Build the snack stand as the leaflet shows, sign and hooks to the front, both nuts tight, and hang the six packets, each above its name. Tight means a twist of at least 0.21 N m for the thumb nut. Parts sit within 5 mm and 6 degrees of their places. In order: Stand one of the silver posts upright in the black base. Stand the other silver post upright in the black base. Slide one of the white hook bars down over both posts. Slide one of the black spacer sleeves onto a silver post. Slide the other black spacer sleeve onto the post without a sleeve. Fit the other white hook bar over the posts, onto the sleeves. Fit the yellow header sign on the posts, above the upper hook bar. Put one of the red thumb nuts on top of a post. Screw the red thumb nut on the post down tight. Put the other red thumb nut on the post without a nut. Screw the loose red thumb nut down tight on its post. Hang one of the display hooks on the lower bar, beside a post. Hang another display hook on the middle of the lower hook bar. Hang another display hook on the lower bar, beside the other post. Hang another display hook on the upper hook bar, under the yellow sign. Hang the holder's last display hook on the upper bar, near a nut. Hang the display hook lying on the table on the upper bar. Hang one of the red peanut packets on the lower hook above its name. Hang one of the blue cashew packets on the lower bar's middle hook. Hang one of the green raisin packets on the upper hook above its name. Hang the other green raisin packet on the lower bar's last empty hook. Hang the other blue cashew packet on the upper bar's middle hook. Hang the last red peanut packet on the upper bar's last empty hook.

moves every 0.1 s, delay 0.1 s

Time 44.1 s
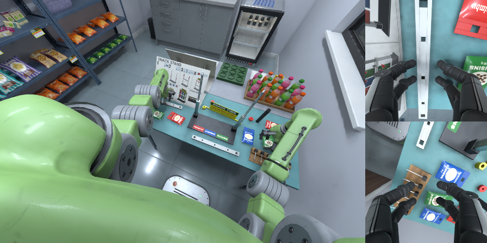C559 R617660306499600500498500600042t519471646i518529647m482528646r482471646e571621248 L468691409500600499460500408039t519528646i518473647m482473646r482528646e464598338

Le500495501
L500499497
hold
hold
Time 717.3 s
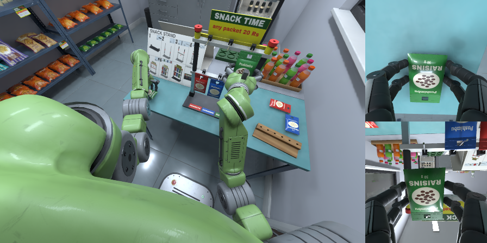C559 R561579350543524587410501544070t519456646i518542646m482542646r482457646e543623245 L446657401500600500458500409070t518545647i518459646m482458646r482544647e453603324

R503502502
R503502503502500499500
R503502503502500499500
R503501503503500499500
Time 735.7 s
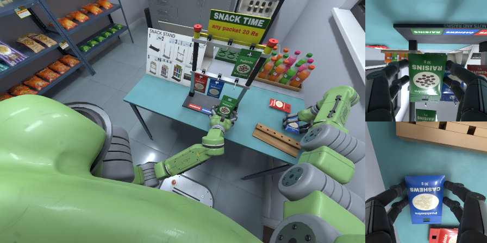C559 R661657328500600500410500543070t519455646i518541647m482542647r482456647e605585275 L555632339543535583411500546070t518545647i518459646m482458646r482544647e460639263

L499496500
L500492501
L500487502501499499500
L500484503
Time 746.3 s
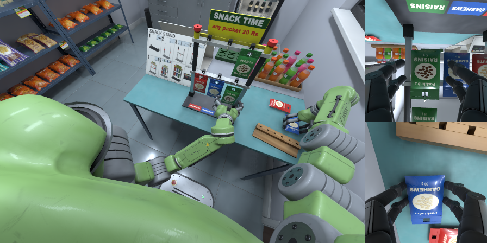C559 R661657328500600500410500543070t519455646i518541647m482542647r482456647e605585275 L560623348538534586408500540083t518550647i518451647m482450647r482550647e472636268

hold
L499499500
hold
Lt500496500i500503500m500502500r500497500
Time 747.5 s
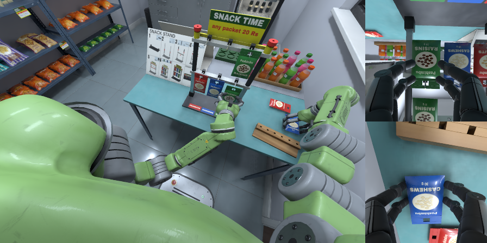C559 R661657328500600500410500543070t519455646i518541647m482542647r482456647e605585275 L559616348540535585410500543039t518528647i518473647m482473647r482527647e473635269

L501490505t500496499i500506499m500506499r500495499
L501493506t500498500i500502500m500502500r500498500
Lt500499500
Lm500499500
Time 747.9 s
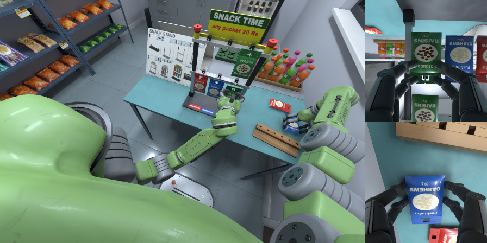C559 R661657328500600500410500543070t519455646i518541647m482542647r482456647e605585275 L561612351540534585410500543031t518524646i518477646m482477647r482523646e476633270

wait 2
L500499501
L501498503
L501498504
L501498504
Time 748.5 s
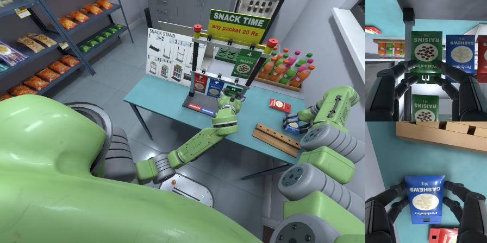C559 R661657328500600500410500543070t519455646i518541647m482542647r482456647e605585275 L561612351540535585410500543032t518524647i518476647m482476646r482524646e477633271

L502498504
L502498504
L502498504
L501498504
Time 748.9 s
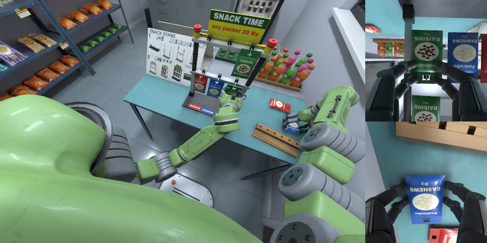C559 R661657328500600500410500543070t519455646i518541647m482542647r482456647e605585275 L562611353540535585410500543032t518524647i518476647m482476646r482524646e478632272

L501498504
L501499504
L500500504
L500499503
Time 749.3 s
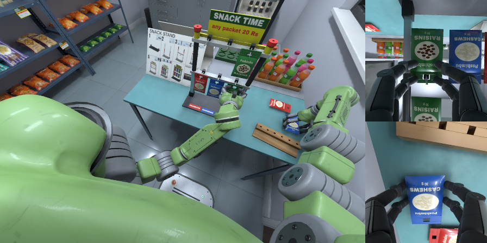C559 R661657328500600500410500543070t519455646i518541647m482542647r482456647e605585275 L563611355540534585410500543032t518524647i518476647m482476646r482524646e480632273

L500499502
hold
hold
hold
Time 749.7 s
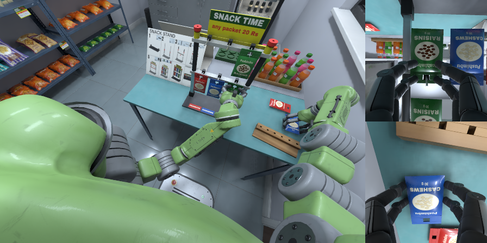C559 R661657328500600500410500543070t519455646i518541647m482542647r482456647e605585275 L564611356540534585410500543032t518524647i518476647m482476646r482524646e480632274

hold
hold
L496499494
L493499489
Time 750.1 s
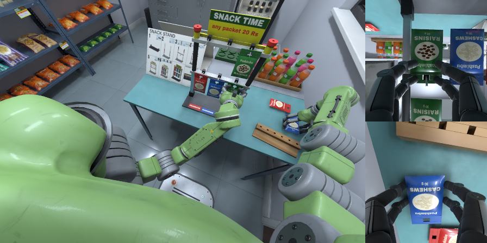C559 R661657328500600500410500543070t519455646i518541647m482542647r482456647e605585275 L564611356540534585410500543032t518524647i518476647m482476646r482524646e480632274

L491499483
L490499481
L488499482
L487499486
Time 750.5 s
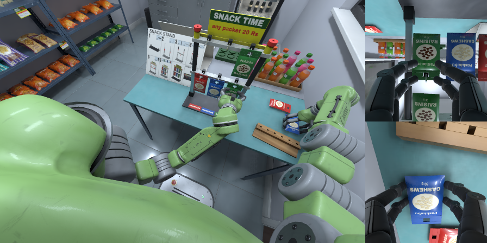C559 R661657328500600500410500543070t519455646i518541647m482542647r482456647e605585275 L561611350541534585410500543032t518524647i518476647m482476646r482524646e476633271

L484500494
L482500501
L479499507
L477499509
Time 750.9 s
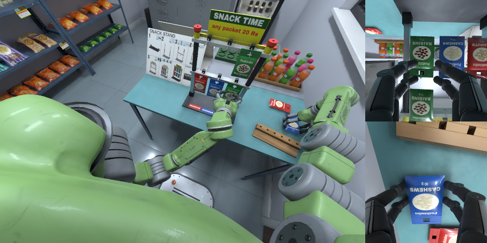C559 R661657328500600500410500543070t519455646i518541647m482542647r482456647e605585275 L555611347541535585410500543032t518524647i518476647m482476646r482524646e471634268

L477499510
L477499510
L477500510
L479501510
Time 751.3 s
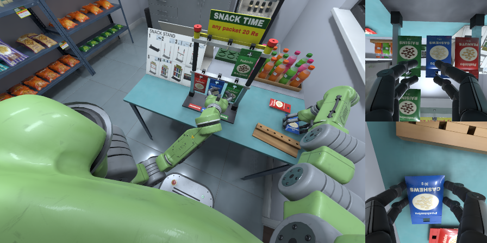C559 R661657328500600500410500543070t519455646i518541647m482542647r482456647e605585275 L545611352541534585410500543032t518524647i518476647m482476646r482524646e466634267

L485499512500500500500
L491499514
L498499514
L503501513
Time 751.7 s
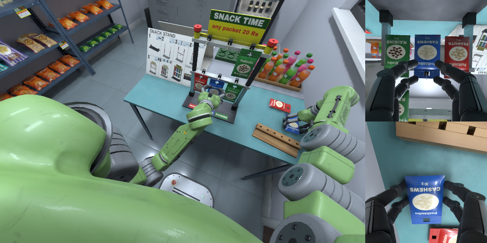C559 R661657328500600500410500543070t519455646i518541647m482542647r482456647e605585275 L540611357541535584410500544032t518524647i518476647m482476646r482524646e464635266

L505500510
L504499507
L501499504
hold
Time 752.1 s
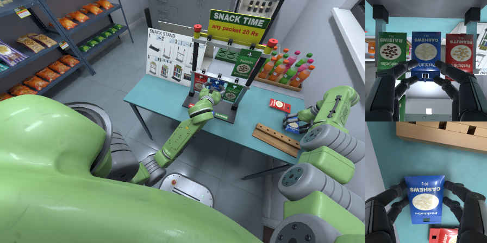C559 R661657328500600500410500543070t519455646i518541647m482542647r482456647e605585275 L541611362541535585410500543032t518524647i518476647m482476646r482524646e466634269

hold
hold
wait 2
L500499501
L501499504
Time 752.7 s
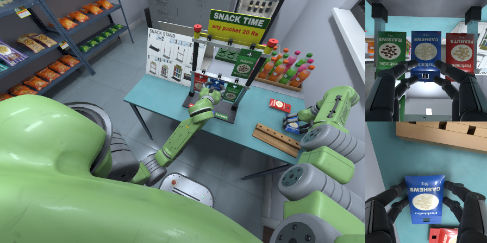C559 R661657328500600500410500543070t519455646i518541647m482542647r482456647e605585275 L542611362541535585410500543032t518524647i518476647m482476646r482524646e467634269

L502500505
L501500504
L501500503
L501500503
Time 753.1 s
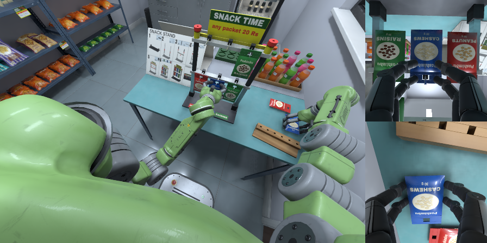C559 R661657328500600500410500543070t519455646i518541647m482542647r482456647e605585275 L543611364541535585410500543032t518524647i518476647m482476646r482524646e468634271

L500500503
L500500503
hold
L500499501
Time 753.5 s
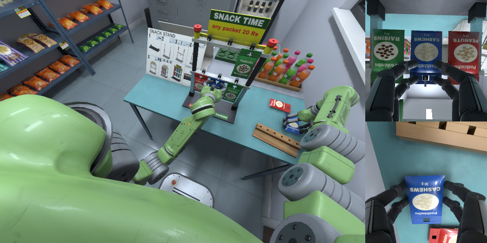C559 R661657328500600500410500543070t519455646i518541647m482542647r482456647e605585275 L543611366541535585410500543032t518524647i518476647m482476646r482524646e469634271

hold
hold
hold
hold
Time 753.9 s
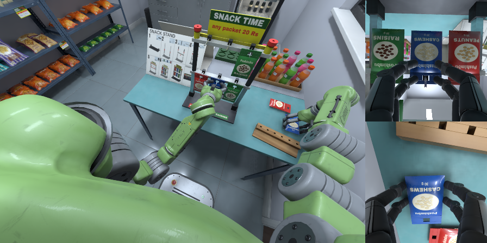C559 R661657328500600500410500543070t519455646i518541647m482542647r482456647e605585275 L544611366541535585410500543032t518524647i518476647m482476646r482524646e469634272

hold
hold
L494499491
L489500482
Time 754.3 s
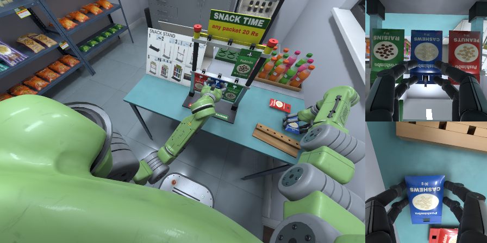C559 R661657328500600500410500543070t519455646i518541647m482542647r482456647e605585275 L543611366541535585410500543032t518524647i518476647m482476646r482524646e469634272

L485500475499500500500
L481502474497499501500
L478505482494498502500
L476508493490497503500
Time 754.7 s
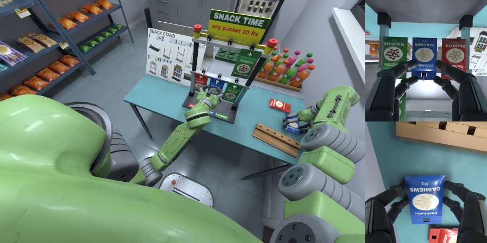C559 R661657328500600500410500543070t519455646i518541647m482542647r482456647e605585275 L537612356540537584410500543032t518524647i518476647m482476646r482524646e463634266

L474511502487496504500
L472512506485496505500
L471511508484496505500e509493512
L470510508484495506500
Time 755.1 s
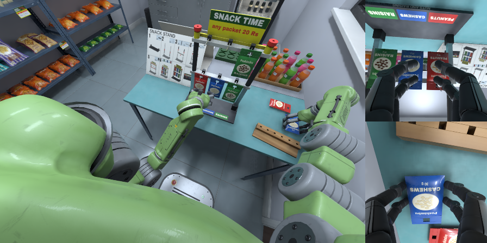C559 R661657328500600500410500543070t519455646i518541647m482542647r482456647e605585275 L526617357533555577407502538032t518524647i518476647m482476646r482524646e462632266

L471511509485495506500
L471512509485495506500
L472511509484496505500
L473510510484496505500
